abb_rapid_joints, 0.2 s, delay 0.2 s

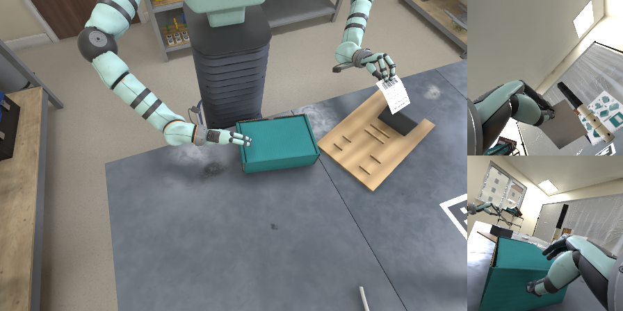R joints 73 51 -99 79 32 40 51, 538 -69 837, -4 74 -67, 62 55 56, 56, tips 13 5 104, 18 74 105, 3 73 105. L joints -2 67 -27 110 -66 -71 160, 477 416 925, 96 12 -24, -24 -6 -97, 0, tips 12 -34 104, 17 -41 105, 3 -43 104. Torso joints 228. Base. Camera 928 -170 1483, -47 9 -88, 22 97 -2
T_ROB_R: MoveAbsJ [73.0,50.7,-99.4,78.8,32.4,40.0,51.1], vmax, fine, tool0;
T_ROB_R: g_MoveTo 56.3;
T_ROB_R: Set_thumb [12.8,4.6,104.3];
T_ROB_R: Set_index [18.0,73.8,105.1];
T_ROB_R: Set_middle [3.3,73.3,104.6];
T_ROB_L: MoveAbsJ [-1.9,66.5,-27.3,109.7,-65.6,-71.3,159.6], vmax, fine, tool0;
T_ROB_L: g_MoveTo 0.0;
T_ROB_L: Set_thumb [12.4,-34.2,103.8];
T_ROB_L: Set_index [17.4,-41.1,105.1];
T_ROB_L: Set_middle [3.5,-43.1,104.4];
Set_torso [228.0];
Set_base [0.0,0.0,0.0];

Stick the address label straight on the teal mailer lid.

T_ROB_R: g_MoveTo 56.1;
T_ROB_R: Set_index [18.1,73.3,104.9];
T_ROB_R: Set_middle [3.3,73.5,104.7];
T_ROB_L: MoveAbsJ [3.0,63.3,-32.6,113.8,-65.6,-70.5,153.2], vmax, fine, tool0;
T_ROB_L: g_MoveTo 0.3;
T_ROB_L: Set_thumb [15.0,-52.8,95.2];
T_ROB_L: Set_index [15.8,-27.8,98.8];
T_ROB_L: Set_middle [3.4,-37.7,101.7];
Set_base [0.0,0.1,0.0];
